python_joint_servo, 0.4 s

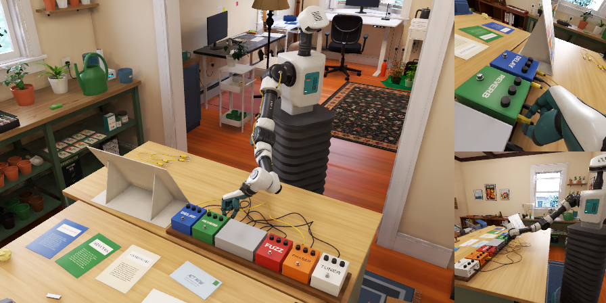R joints 34 30 45 -14 -92 136, 418 -638 48, 22 -28 -93, -85 -53 -3, 2, tips 14 34 124, 16 57 126, 6 45 63, -10 43 56, -22 42 51. Torso joints 430. Base. Camera 1555 -1202 1051, -79 39 -48, 44 90 0
arm.servo_j([0.599, 0.530, 0.792, -0.252, -1.610, 2.367])
arm.gripper.move(0.002)
arm.move_thumb(0.014, 0.034, 0.124)
arm.move_index(0.016, 0.057, 0.126)
arm.move_middle(0.006, 0.045, 0.063)
arm.move_ring(-0.010, 0.043, 0.056)
arm.move_little(-0.022, 0.042, 0.051)
torso.move(0.430)
base.move(0.000, 0.000, 0.000)

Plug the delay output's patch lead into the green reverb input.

arm.servo_j([0.577, 0.530, 0.827, -0.247, -1.622, 2.373])
arm.gripper.move(0.000)
arm.move_thumb(0.018, 0.040, 0.123)
arm.move_index(0.016, 0.051, 0.124)
arm.move_middle(0.006, 0.045, 0.064)
arm.move_ring(-0.010, 0.042, 0.058)
arm.move_little(-0.022, 0.042, 0.052)
